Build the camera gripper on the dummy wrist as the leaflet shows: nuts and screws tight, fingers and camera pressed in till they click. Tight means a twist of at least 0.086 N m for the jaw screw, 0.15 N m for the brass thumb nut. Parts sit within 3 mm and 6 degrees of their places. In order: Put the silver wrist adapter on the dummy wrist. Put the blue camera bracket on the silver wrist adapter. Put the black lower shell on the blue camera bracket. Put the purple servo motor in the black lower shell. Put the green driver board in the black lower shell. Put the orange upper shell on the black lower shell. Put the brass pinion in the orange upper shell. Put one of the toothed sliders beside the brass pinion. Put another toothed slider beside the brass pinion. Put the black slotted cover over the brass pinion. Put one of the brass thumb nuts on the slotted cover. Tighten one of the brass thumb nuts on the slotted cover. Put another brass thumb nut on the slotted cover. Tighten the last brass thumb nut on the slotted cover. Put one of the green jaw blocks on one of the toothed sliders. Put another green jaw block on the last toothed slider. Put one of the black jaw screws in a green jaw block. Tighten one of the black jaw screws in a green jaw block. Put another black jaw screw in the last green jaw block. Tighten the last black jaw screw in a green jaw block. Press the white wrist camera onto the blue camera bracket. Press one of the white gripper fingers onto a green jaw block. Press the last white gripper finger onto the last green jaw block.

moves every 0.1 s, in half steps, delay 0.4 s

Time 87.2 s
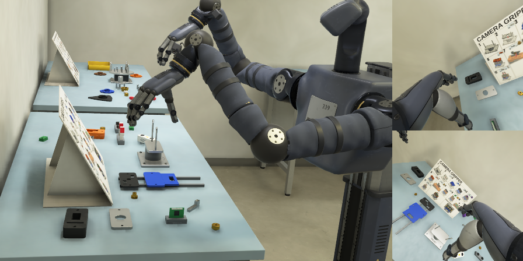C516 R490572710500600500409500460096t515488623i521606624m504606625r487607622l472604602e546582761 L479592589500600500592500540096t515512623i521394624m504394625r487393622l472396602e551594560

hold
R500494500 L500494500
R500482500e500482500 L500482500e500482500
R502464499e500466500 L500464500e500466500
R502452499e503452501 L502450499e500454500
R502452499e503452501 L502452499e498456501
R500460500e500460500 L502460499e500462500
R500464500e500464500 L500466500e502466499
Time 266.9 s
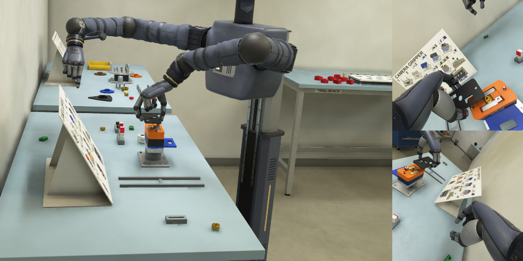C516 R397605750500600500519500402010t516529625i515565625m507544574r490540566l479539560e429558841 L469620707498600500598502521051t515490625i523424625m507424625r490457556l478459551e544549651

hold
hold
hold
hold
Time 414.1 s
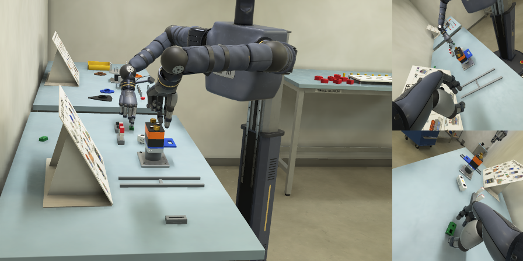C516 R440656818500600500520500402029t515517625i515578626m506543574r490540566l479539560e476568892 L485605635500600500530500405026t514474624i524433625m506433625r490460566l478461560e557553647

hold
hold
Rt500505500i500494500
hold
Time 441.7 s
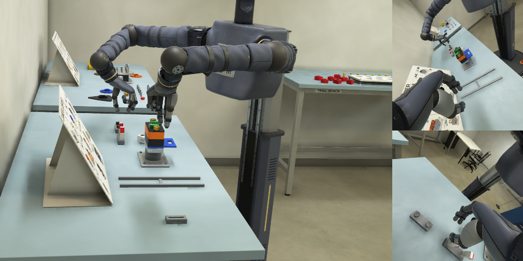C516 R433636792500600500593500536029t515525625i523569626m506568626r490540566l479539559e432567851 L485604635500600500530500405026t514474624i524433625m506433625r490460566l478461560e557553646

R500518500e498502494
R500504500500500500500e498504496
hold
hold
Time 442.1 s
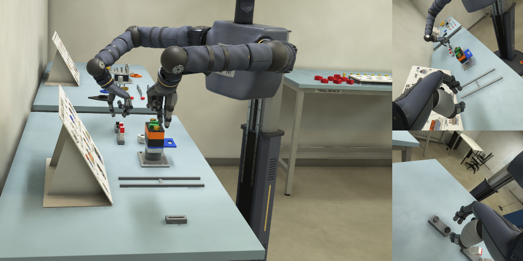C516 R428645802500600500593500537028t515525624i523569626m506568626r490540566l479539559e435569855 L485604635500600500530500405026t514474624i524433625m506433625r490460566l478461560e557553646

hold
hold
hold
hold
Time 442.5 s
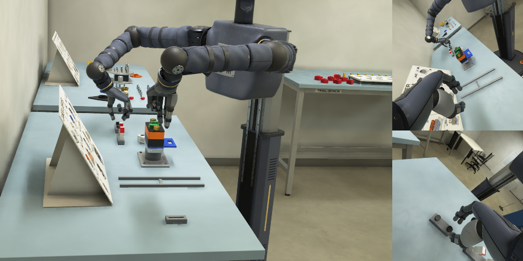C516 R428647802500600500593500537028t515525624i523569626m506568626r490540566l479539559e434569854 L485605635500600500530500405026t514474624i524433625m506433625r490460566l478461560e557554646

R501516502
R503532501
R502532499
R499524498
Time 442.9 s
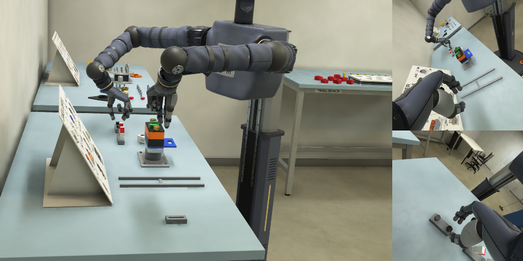C516 R428647801500600500593500537028t515525624i523569626m506568626r490540566l479539559e434569854 L485605635500600500530500405026t514474624i524433625m506433625r490460566l478461560e557553646

R500522500
R501520502
hold
hold
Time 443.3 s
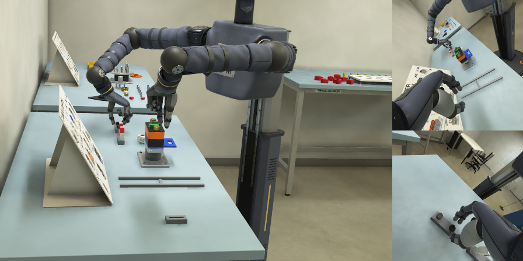C516 R429652801500600500593500537028t515525624i523569626m506568626r490540566l479539559e434571853 L485605635500600500530500405026t514474624i524433625m506433625r490460566l478461560e557553646

hold
Rt500505500i500494500m500494500
hold
R500500500t500505500i500494500m500494500
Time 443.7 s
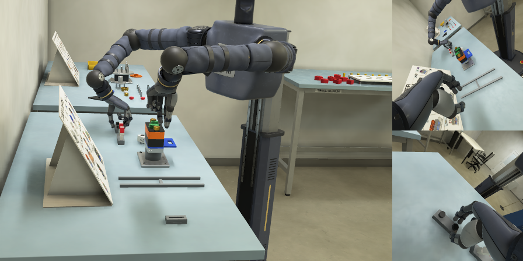C516 R429655802500600500593500537028t515525624i523569626m506568626r490540566l479539559e434572852 L485605635500600500530500405026t514474624i524433625m506433625r490460566l478461560e557553646

Rt500505500i500493500m500494500
Rt500504500i500494500m500494500
Rt500504500i500493499m500494499
Rt500501500i500497499m500498499
Rt500506498i499497498m500497498r500500499
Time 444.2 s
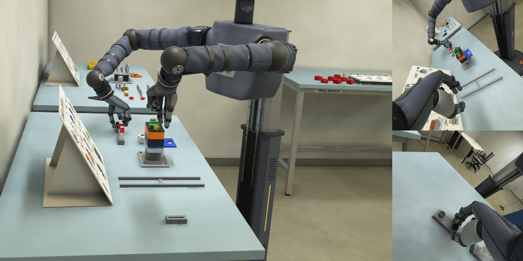C516 R429655802500600500593500537017t515530624i524562626m506562626r490540566l479539559e434572852 L485605635500600500530500405026t514474624i524433625m506433625r490460566l478461560e557553646

Rt501511497i499496499m500496498r500500497l500500498
Rt501514495i499494498m500495497l501500497
Rt501512496m499495498r500500497
Ri499493498m499494498r500500497l501501497
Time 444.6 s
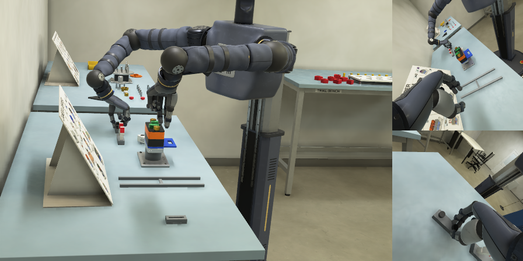C516 R429655802500600500593500537011t515531625i524558626m506558626r490540566l479539559e434572852 L485605635500600500530500405026t514474624i524433625m506433625r490460566l478461560e557553646

Rt501511497r500500497
Rr500500497l500500498
Rm500494497r500500497l500500498
hold
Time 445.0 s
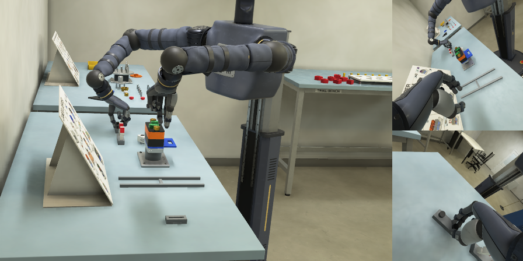C516 R429655802500600500593500537009t515534624i524558626m506558625r490540563l479539557e434572852 L485605635500600500530500405026t514474624i524433625m506433625r490460566l478461560e557553646

Rr500501497l500501498
hold
hold
R500488500r499501499l500501499
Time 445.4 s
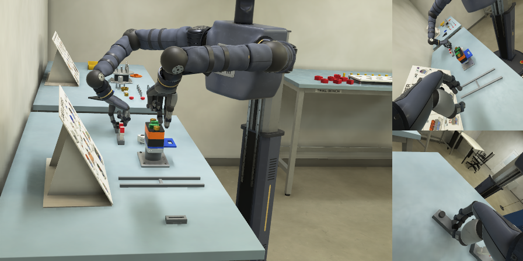C516 R429655802500600500593500537009t515534624i524557626m506557626r490540559l479540554e434572852 L485605635500600500530500405026t514474624i524433625m506433625r490460566l478461560e557553646

R500474500
R500462500
R500454500r500501499
R500434500
R500410500
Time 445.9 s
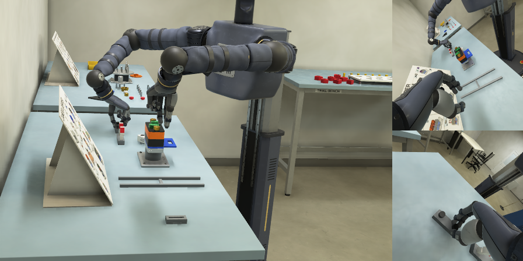C516 R429655802500600500593500537009t515534624i524557626m506557625r490541557l478541552e434572852 L485605635500600500530500405026t514474624i524433625m506433625r490460566l478461560e557553646

R501390497e507466517
R503384492502498499500
R516398465502490499500
R529424431500482500500
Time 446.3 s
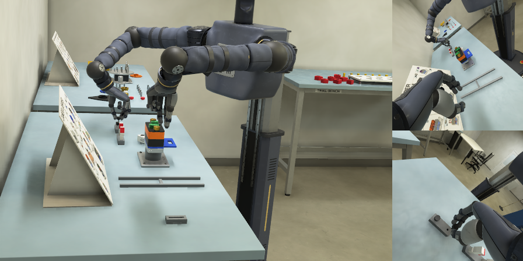C516 R429644802500600500593500537009t515534624i524557626m506557625r490542556l478542551e435569856 L485605635500600500530500405026t514474624i524433625m506433625r490460566l478461560e557553646

R541460402500476500500
R548488388499472498500e456488397
R553500384499472498500
R551500385500472500500
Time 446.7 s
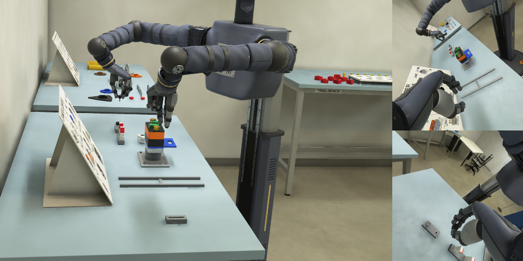C516 R430621799500600500592500540009t515534624i524557626m506557625r490542556l478542551e435563857 L485604635500600500530500405026t514474624i524433625m506433625r490460566l478461560e557553646

R552500387498470501500t502512496i498493497m500495498
R552500387497470499500e489500368
R553500386497470499500e502486362
R553500386498470501500e514476361
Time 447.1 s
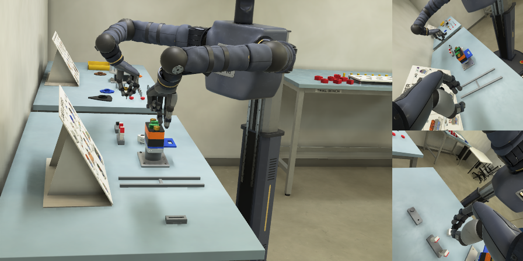C516 R440616776500600500582500557009t515534624i524557626m506557625r490542556l478542551e427561836 L485605635500600500530500405026t514474624i524433625m506433625r490460566l478461560e557553646

R552500387498472501500e527480365
R552498387497472499500e539478368
R550500387498470501500e553476371
R549500390496472502500e561488378
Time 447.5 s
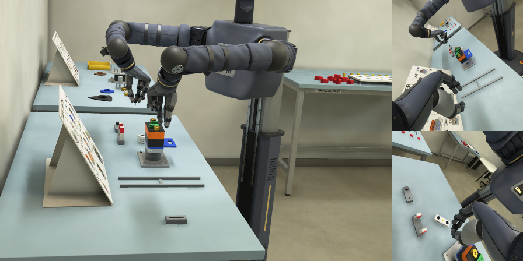C516 R451616752500600499567500574009t515534624i524557625m506557625r490542556l478542551e425560807 L485604635500600500530500405026t514474624i524433625m506433625r490460566l478461560e557553646

R541506408498476501500e558502406
R530510433498482501500
R514518466498490501500
R502520490
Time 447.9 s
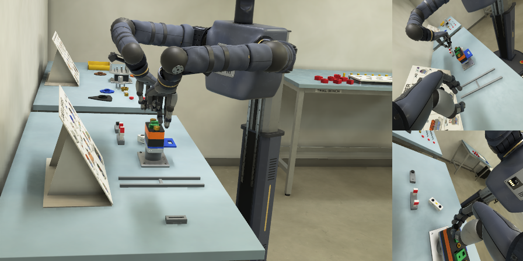C516 R463616728500600499550501587009t515534624i524557625m506557625r490542556l478542551e434555778 L485605635500600500530500405026t514474624i524433625m506433625r490460566l478461560e557553646

R499514503
R499504503
hold
R500500500
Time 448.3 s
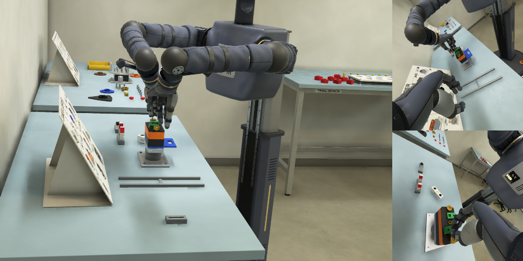C516 R470618713500600499538501593009t515534624i524557625m506557625r490542556l478542551e444557762 L485605635500600500530500405026t514474624i524433625m506433625r490460566l478461560e557554646

hold
hold
hold
hold
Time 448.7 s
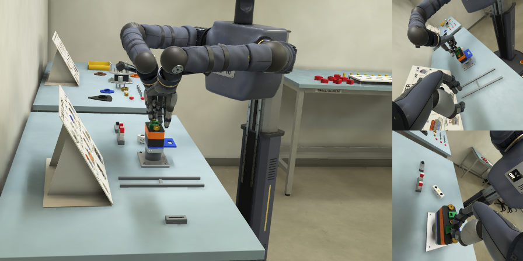C516 R470620713500600498538502593009t515534624i524557625m506557625r490542556l478542551e444558762 L485604635500600500530500405026t514474624i524433625m506433625r490460566l478461560e557554646

hold
hold
R496498500499502494500
R494498501501502491500
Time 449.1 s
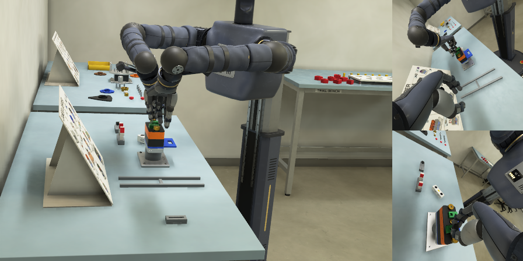C516 R470620713500600498538502593009t515534624i524557625m506557625r490542556l478542551e444558762 L485605635500600500530500405026t514474624i524433625m506433625r490460566l478461560e557554646

R494502501501500493500
R498506501
R502506499
R502506499
R500506500
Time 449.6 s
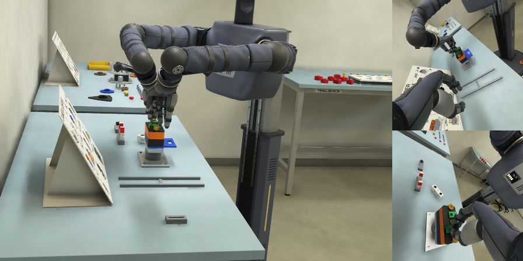C516 R469620713504600498539500592009t515534624i524557625m506557625r490542556l478542551e443559763 L485605635500600500530500405026t514474624i524433625m506433625r490460566l478461560e557554646

R501506502
hold
hold
hold
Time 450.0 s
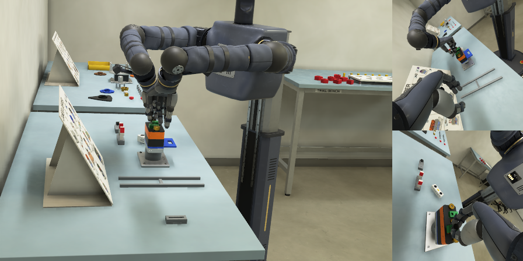C516 R469621713505600499538499592009t515534624i524557625m506557625r490542556l478542551e444560763 L485605635500600500530500405026t514474624i524433625m506433625r490460566l478461560e557554646

hold
R498500501
hold
R500500500
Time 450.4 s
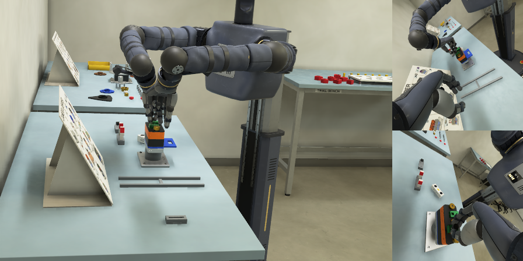C516 R469622713505600499538499592009t515534624i524557625m506557625r490542556l478542551e443560763 L485605635500600500530500405026t514474624i524433625m506433625r490460566l478461560e557554646

hold
hold
hold
R500502500
R500506500
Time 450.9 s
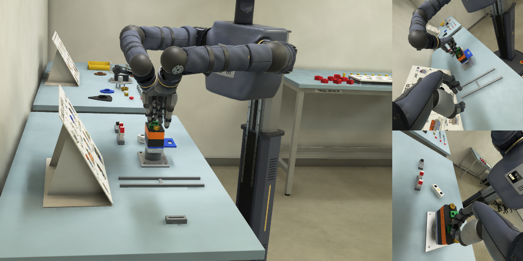C516 R469622713505600499538499592009t515534624i524557625m506557625r490542556l478542551e443560763 L485605635500600500530500405026t514474624i524433625m506433625r490460566l478461560e557554646

R500508500
R500506500500502500500
R500504500500510500500
R501502502500520500500
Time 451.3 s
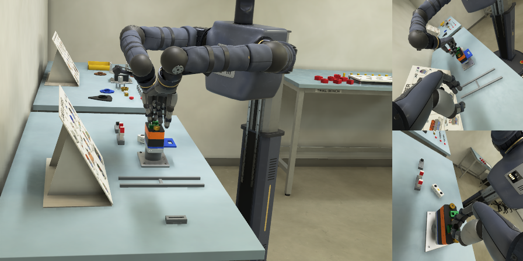C516 R469622713505600499538499592009t515534624i524557625m506557625r490542556l478542551e444560763 L485605635500600500530500405026t514474624i524433625m506433625r490460566l478461560e557554646

R499500503500540500500e484498520
R499500503500560500500
R497500503500584500500e462502558 Le500498500
R501500506499600498500
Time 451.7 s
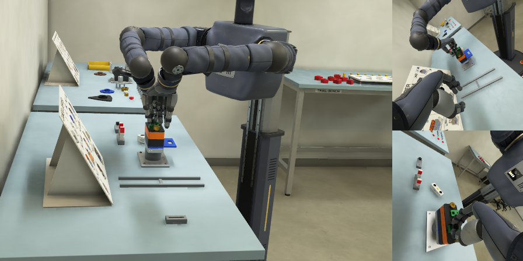C516 R469623713505600498543499590009t515534624i524557625m506557625r490542556l478542551e443561763 L485605635500600500530500405026t514474624i524433625m506433625r490460566l478461560e557554646

R501498506499610498500e452498592 Le500500500
R501498506500612500500
R502498504500612500500e465480596
R503500503497610499500
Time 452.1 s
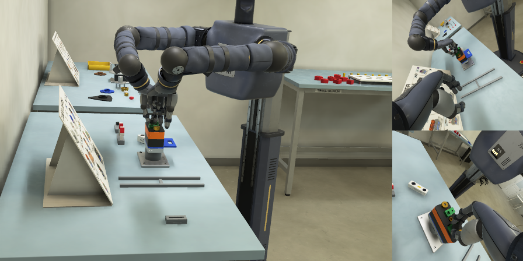C516 R469624713503600497581500558009t515534624i524557625m506557625r490542556l478542551e438562770 L485605635500600500530500405026t514474624i524433625m506433625r490460566l478461560e557553646

R505498502497606499500e484452579
R505498502497598499500
R503498501498584501500
R504498498500570500500e521406498
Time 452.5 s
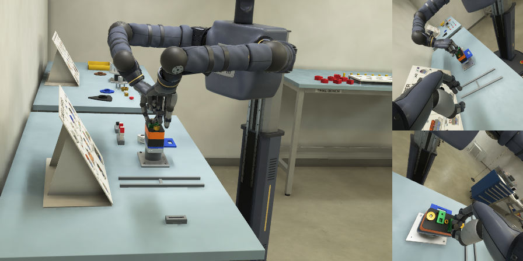C516 R469624714499600496598500481009t515534624i524557625m506557626r490542556l478542551e429560789 L485605635500600500530500405026t514474624i524433625m506433625r490460566l478461560e557553646

R504498498500554500500
R504498498498540501500
R503498501500532500500
R502498504501534497500e523460482
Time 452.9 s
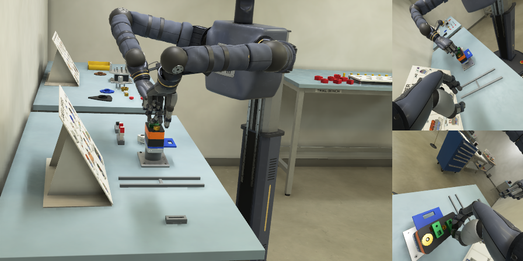C516 R470624714497600497564500424009t515534624i524557625m506557626r490542556l478542551e427548801 L485604635500600500530500405026t514474624i524433625m506433625r490460566l478461560e557553646

R503500503501540497500
R503498501500546500500
R503498501500560500500
R502498499500582500500
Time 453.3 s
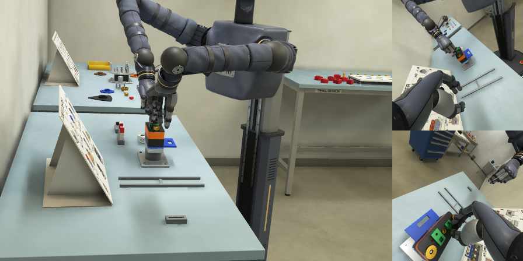C516 R470624714496600498540500408009t515534624i524557625m506558626r490542556l478542551e434529795 L485605635500600500530500405026t514474624i524433625m506433625r490460566l478461560e557553646

R503498497500600500500e499544452
R505498496501610502500
R504498494501608502500e528514408
R504498494501598502500
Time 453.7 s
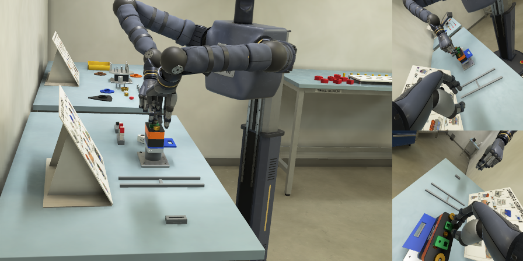C516 R470624714496600500502500400009t514534624i524557625m506558626r490542556l478542551e431535797 L484605635500600500530500405026t514474624i524433625m506433625r490460566l478461560e557553646

R503498497501584502500e533510425
R503498501503568501500
R503498501502548499500
R503498501502530499500
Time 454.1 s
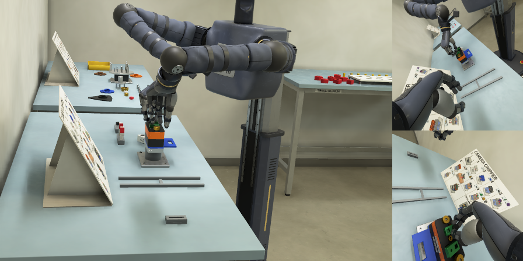C516 R470624713497600502432500427009t514534624i524557625m506558626r490542556l478542551e434542783 L485604635500600500530500405026t514474624i524433625m506433625r490460566l478461560e557553646

R503498501502518499500
Rt504512497m500494497
hold
hold
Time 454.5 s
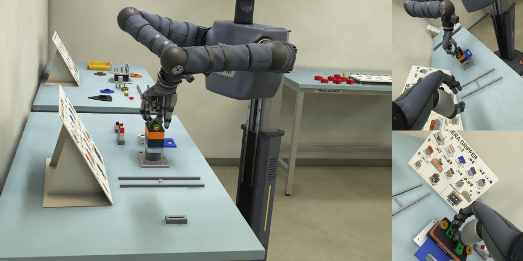C516 R470624712498600503407499462009t514534624i524557625m506558626r490542556l478542551e440545771 L485605635500600500530500405026t514474624i524433625m506433625r490460566l478461560e557553646

Rt502508498i499496499m500496499
Rt500502500i500499500m500499500
Rt499499500i500501500m500501500
R501498502t500498500i500502500m500502500
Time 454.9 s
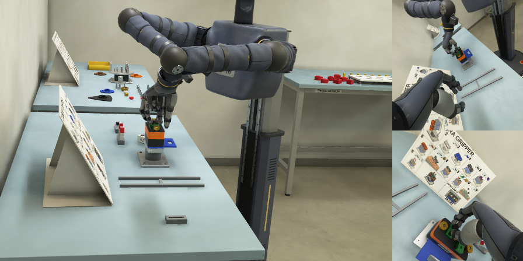C516 R470624712498600503406499467009t515533624i524557625m507558625r490542556l478542551e440545770 L485605635500600500530500405026t514474624i524433625m506433625r490460566l478461560e557553646

R497498503497496497500t500497499i500503499m500503499
R493496505492488497500t500495499i500506499m500506499r500500501l500500501
R495494504494468496500t500496500i499505500r500500503
R497490503497446499500t500499500r500499503l501498505e476482551
